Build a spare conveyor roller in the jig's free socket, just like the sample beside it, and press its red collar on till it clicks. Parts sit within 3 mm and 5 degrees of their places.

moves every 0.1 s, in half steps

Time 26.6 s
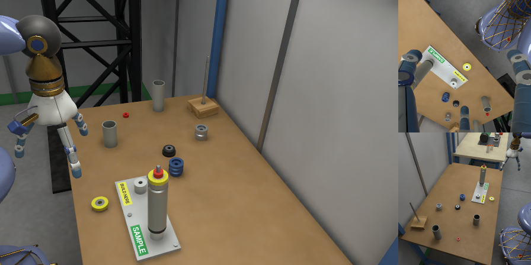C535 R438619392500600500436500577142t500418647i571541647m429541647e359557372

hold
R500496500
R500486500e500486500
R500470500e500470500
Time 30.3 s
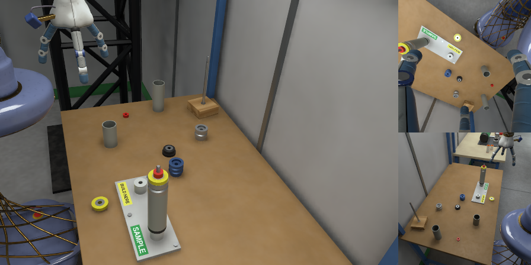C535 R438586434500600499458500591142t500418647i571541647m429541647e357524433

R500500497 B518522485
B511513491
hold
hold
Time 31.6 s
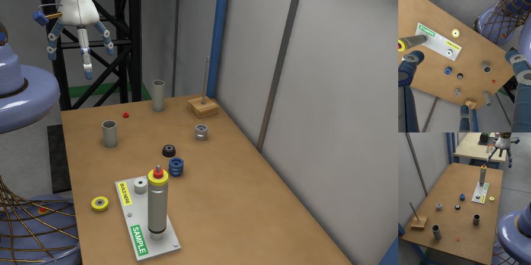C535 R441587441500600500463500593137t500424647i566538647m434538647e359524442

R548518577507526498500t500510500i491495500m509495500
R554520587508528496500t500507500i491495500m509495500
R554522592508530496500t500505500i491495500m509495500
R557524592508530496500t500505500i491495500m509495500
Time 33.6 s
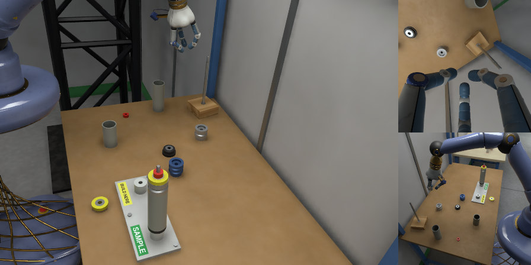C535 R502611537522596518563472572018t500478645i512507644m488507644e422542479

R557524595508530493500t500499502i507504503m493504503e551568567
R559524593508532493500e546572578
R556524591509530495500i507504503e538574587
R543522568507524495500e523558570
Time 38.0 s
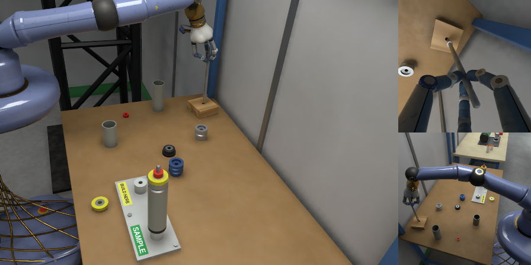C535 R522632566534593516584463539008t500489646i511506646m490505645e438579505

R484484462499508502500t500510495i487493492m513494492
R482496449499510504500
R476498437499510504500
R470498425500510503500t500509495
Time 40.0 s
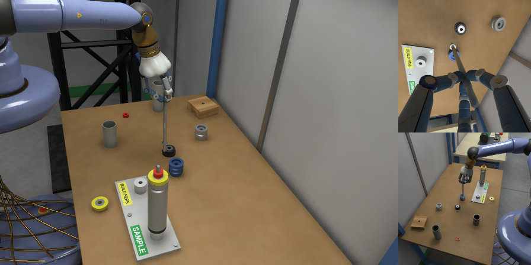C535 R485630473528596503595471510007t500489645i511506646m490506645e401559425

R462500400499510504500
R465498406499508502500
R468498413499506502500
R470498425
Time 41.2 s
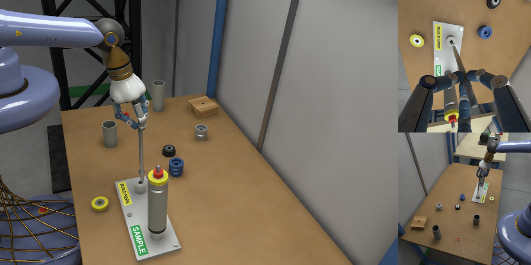C535 R472631439527596501596473504007t500490645i511506646m490505645e379562413

hold
R495504503
R492508504
R493508502t500508496i485495491
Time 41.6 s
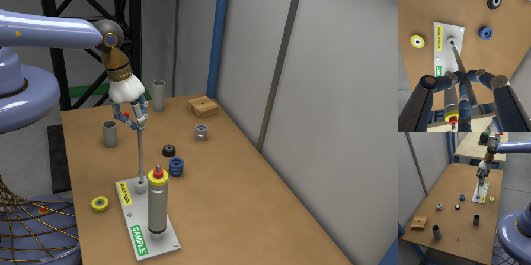C535 R471632440526596501596473504007t500490645i511506646m490505645e379562413

R496506502
R499504502
hold
hold
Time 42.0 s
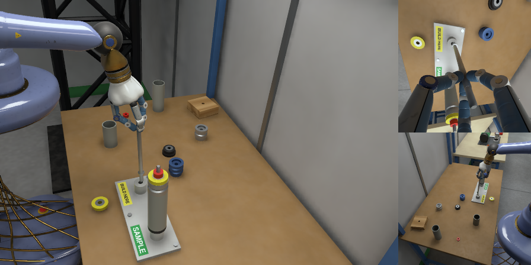C535 R471633440527596501596473504007t500490645i510506645m490505645e379562412

hold
R498498496
R498498490
hold
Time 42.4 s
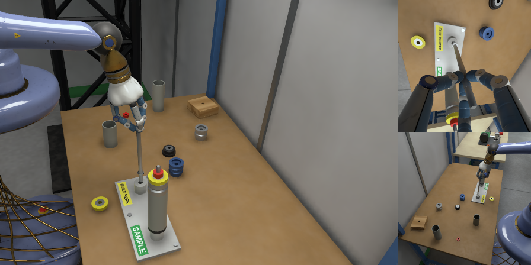C535 R471633439526596501596473504007t500490645i510506645m489505645e378563412

Rt500507496m514495492
hold
hold
hold
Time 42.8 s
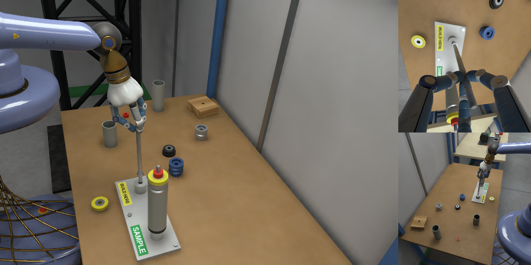C535 R471633439526596501596473504007t500489645i510506645m490505645e378563412

R500502500
R499508502
R499510502
R500510500
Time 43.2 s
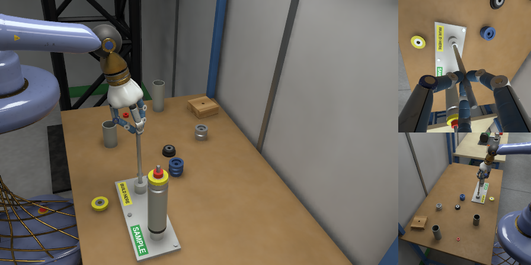C535 R471635439526596501596474504007t500489645i510506645m490505645e378563412

R500508500
R500510500
R502510501
R502510501
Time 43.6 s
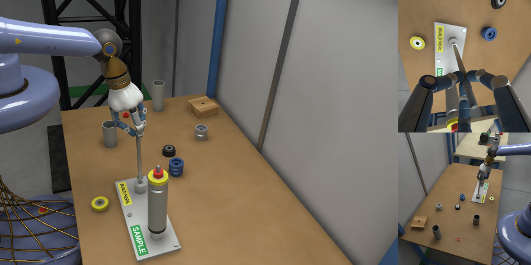C535 R471637439526596501596474504007t500489645i510506645m490505645e379564412

R502508501
R500508500
R500508500t500507497m515495492
R502510501
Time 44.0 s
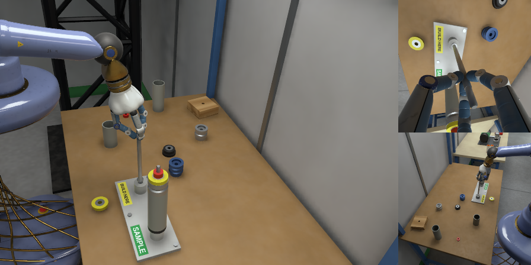C535 R471639439526596501596474504007t500489645i510506645m490505645e379565412

R500510503
R500510500e503494503
R500508500e502486507
R500508500e502486507
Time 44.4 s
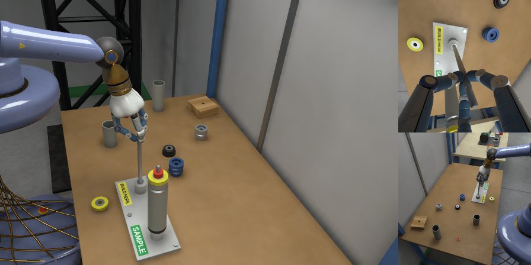C535 R471642439526596501596474504007t500490645i510506645m490506645e380564412

Re502492504
hold
hold
hold
Rt500496499i503502500m497502500
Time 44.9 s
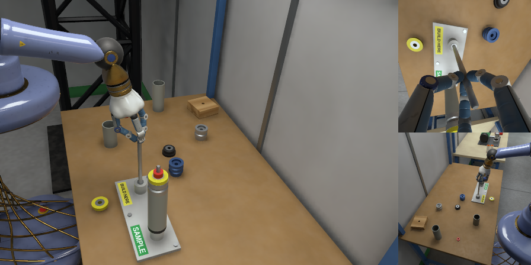C535 R471642439527596501596473504007t500490645i511507645m490506645e380563413

hold
Rt500495500i503502500m497502500
Rt500495500i503502500m497502500
R500500500t500494501i503502500m497502500
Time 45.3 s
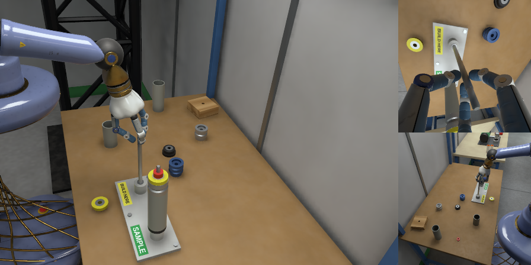C535 R471642439526596501596473504017t500484644i514509645m486508645e380563413

Rt500495501i503502499m497502499
Rt500497502i504502500m496502500
Rt500498501i505502500m495502500
Rt500499501i506503501m494503501
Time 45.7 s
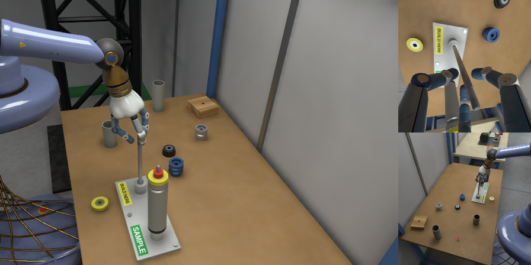C535 R471642439527596501596473504027t500479646i519511645m481511645e380563413

Ri506503501m494503501
Ri506503501m494503501
Ri506503501m494503501
R500498500i506503501m494503501
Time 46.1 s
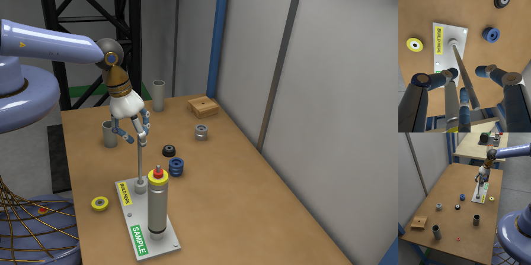C535 R471642439527596501596473504036t500479647i525515646m476514646e380563413

R500484500i506503501m494504501
R500464500i506503500m494503500
R499436502i505503500m495503500
R499418504i505503500m495503500
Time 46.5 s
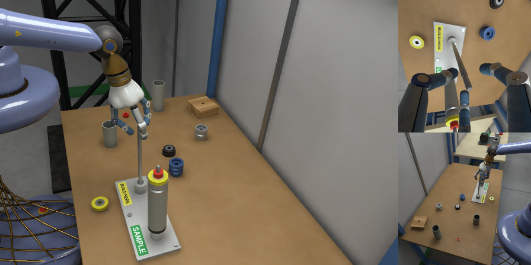C535 R471633439527596501596473504047t500479647i532518647m468518647e379560414

R504422521i505503500m494504500
R512444540500500497500i504503500
R519494559i503502500
R521542573501500496500e544508512
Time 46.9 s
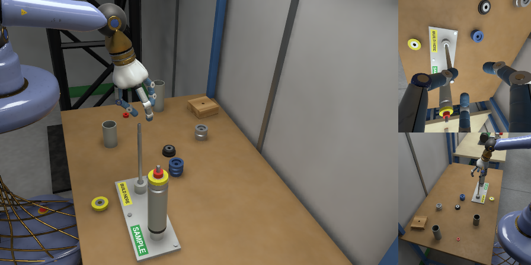C535 R474626449528596501596472504055t500479647i537521647m463521647e381553418

R521566579501500496500e552518511
R521568579501500496500e557518515
R521568579501500496500e561516520
R521570579501502496500e564522523
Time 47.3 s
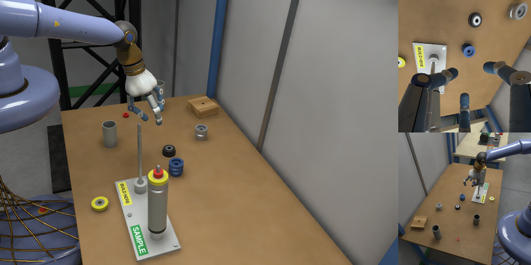C535 R479641465531595501595469503055t500479647i537522647m463521647e393557421

R520570580499502494500e566526527
R521570579501500493500
R520574575
R519580569501500496500
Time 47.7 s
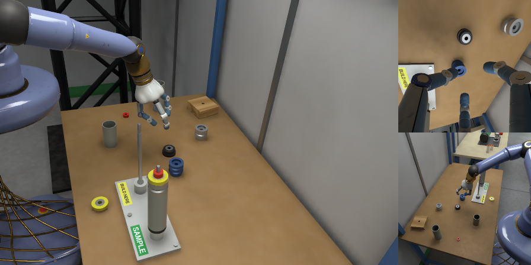C535 R483654479534594501594466503055t500479647i537522647m463521647e408563428

R515588558501500496500e561538539
R511594547501500496500e556536539
R508596532501502496500e544546528
R505588519501500496500e537544527
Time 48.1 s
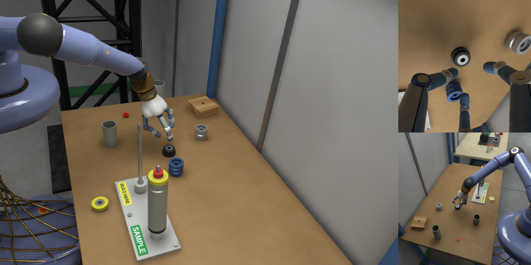C535 R486675490536593501593464502055t500479647i537522647m463521647e420572436

R502568510e527524524
R499544504500500497500e516514515
R500522500e506510505
hold
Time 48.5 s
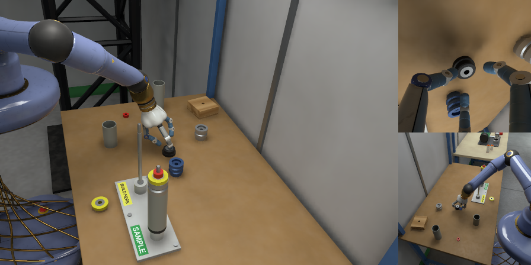C535 R486684491537593501593463502055t500479647i537522647m463521647e424576439

hold
hold
R498508499
R500520497
R501530498
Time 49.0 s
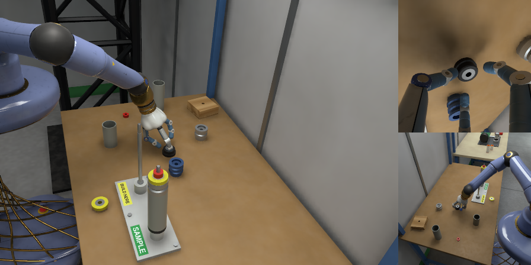C535 R486687491537593501593463503055t500479647i537522647m463521647e424578439

R500532500
R499528502
R500520500
hold
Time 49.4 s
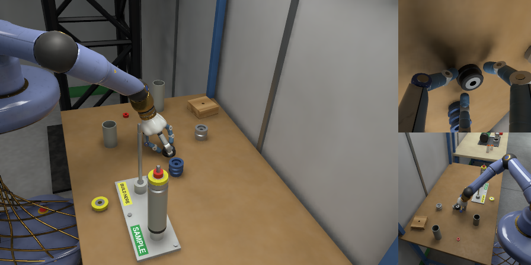C535 R486692491537593501593463503055t500479647i537522647m463521647e425583439

hold
R500502500t500498501
Rt500497501
Rt500496501i492495500m508495500
Rt500494502i495497502m505497502
Rt500493503i495497502m505497502
Rt500493503i495497502m505497502
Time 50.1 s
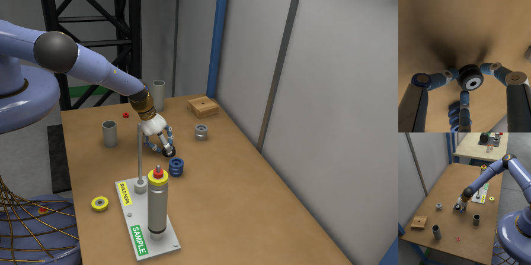C535 R486692491537593501593463503047t500480646i532519648m468519648e425583439

Rt500492503
Rt500492503i495497501m505497501
Ri495497501m505497501
Ri495497501m505497501
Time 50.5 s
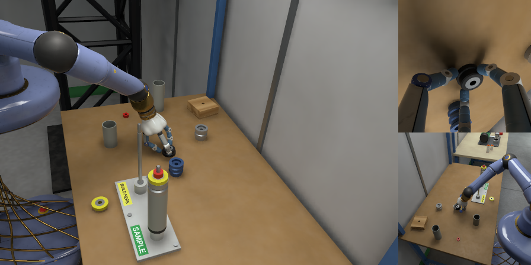C535 R486691491538593501593462503041t500479647i528516650m472516650e425583439

R498504499t500493502m505498501
Rt500494501i495498501m505498501
Ri494498501m506498501
Rt500496500i493498500m508498500
Rt500498500i492498499
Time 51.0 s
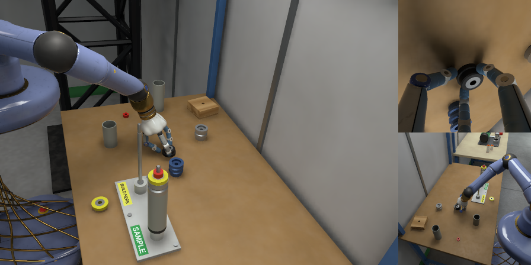C535 R486691491538593501593462503040t500477646i527515653m473515653e425583439

R500502500t500499500
R500486500
R498466499t500503501
R497436495e486444499
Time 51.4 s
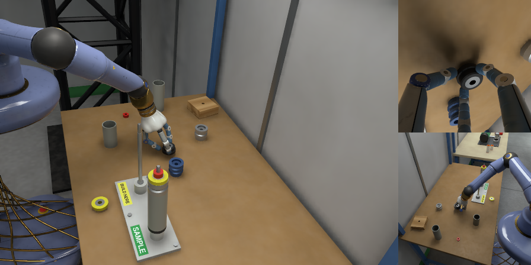C535 R486687491538593501593462502039t500478647i527514653m473514653e424580439

R496410489t500502500
R494398482i493499499
R490396471
R487400462
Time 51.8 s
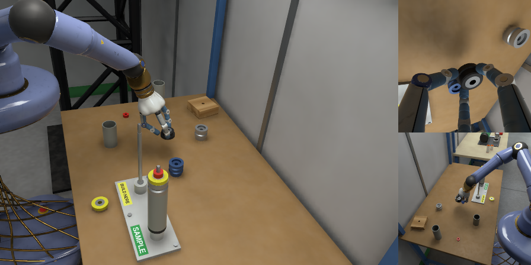C535 R484666486538593501593462502038t500480647i527515653m473514653e417564436

R483404453
R479408443
R476414434
R475420426500498500500
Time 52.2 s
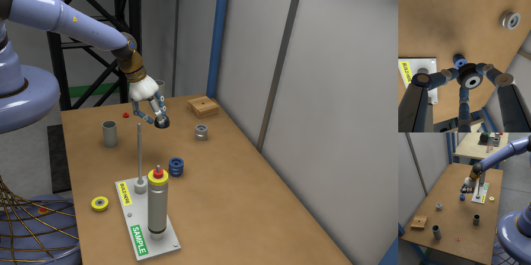C535 R480647473538593501592462503038t500480647i527515653m473514653e402551431

R474428423
R473430419
R473430419
R472430416
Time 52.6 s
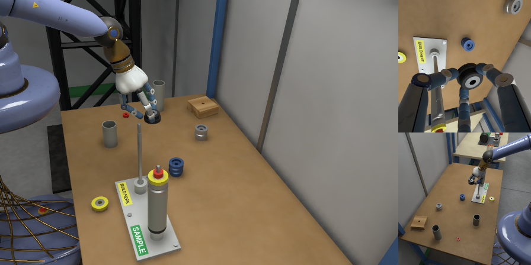C535 R475634459538592501592462503038t500480647i527515653m473514653e384545425

R473432419
R473440422
R475452429502498501500
R484482449
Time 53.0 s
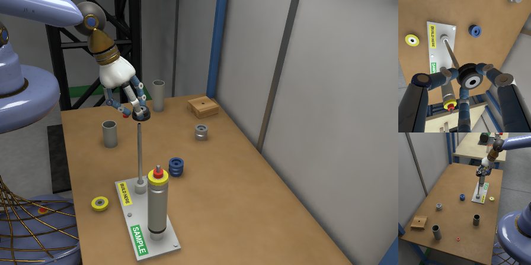C535 R468621441538593502592462503038t500480647i527515653m473514653e369544421

R494512475499500502500
R499516492
R498506499
hold
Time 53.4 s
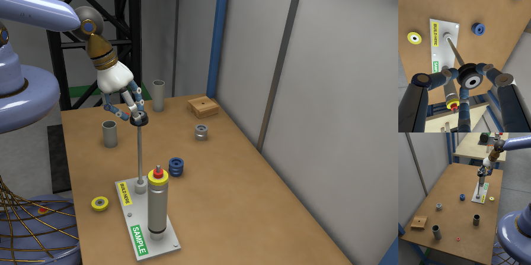C535 R468623439537593502593463504038t500480647i527515653m473514653e368545420

hold
R503508500
R503516500
R501522498
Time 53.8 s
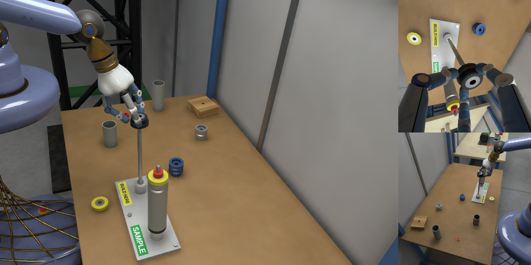C535 R468625439537593501593463504038t500480647i527515653m473514653e369546419

R501522498
R500526500
R500532500e506516489
R500536500
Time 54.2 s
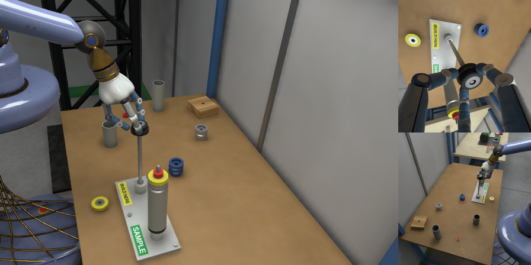C535 R468631439537593501593463504038t500480647i527515653m473514653e370548418

R500540500
R500556500
R500574500
R500584500
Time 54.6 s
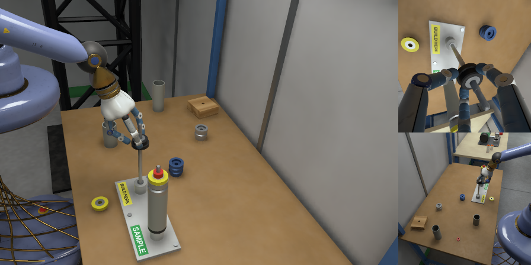C535 R468645439537593502593463504038t500480647i527515653m473514653e374552416

R500592500
R500592500
R498594499e528552484
R498590499
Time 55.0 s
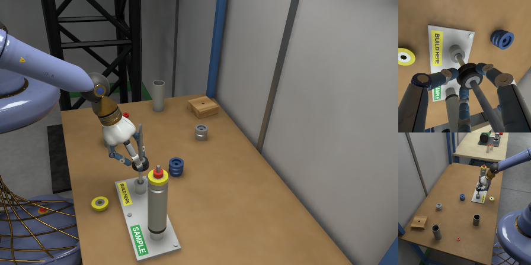C535 R468665439537593502593463504038t500479647i527514653m473514653e381562413

R500582500
R500564500
R500544500
R498528499
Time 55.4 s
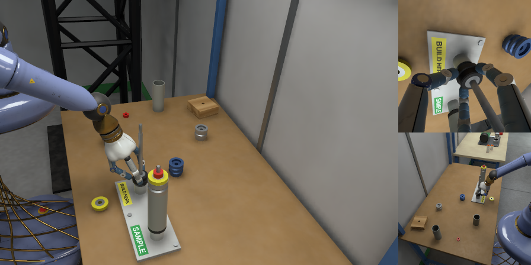C535 R468678439537593502593463504038t500479647i528514653m474513653e385571411

R500520500
R500510500
R500504500
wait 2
Ri496500499m504500499
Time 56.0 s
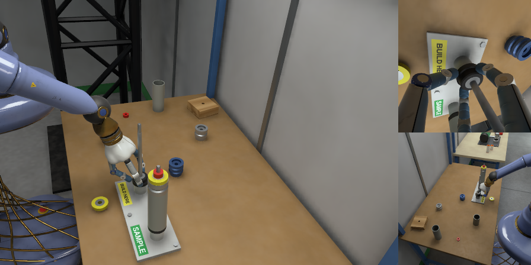C535 R468679439537593502593462504038t500479647i528514653m474514653e385573411

R500500500i500499500m501500500
R500498500t500499500i501500500m499500500
R500494500t500498500i501501500m499501500
R498480499t500497500i502502500m498502500
R497460500t500496500i502502499m498502499
